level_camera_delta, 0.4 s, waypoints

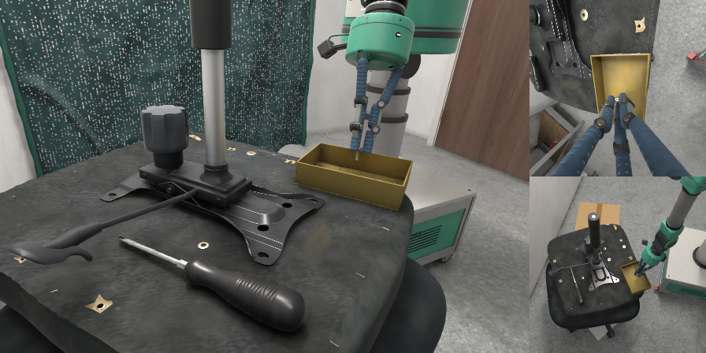R 166 182 522, -14 93 -35, -24 31 92, 11. Camera 829, 1 43 90, 100 -3 0

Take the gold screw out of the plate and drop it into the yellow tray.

R495533493500500500517
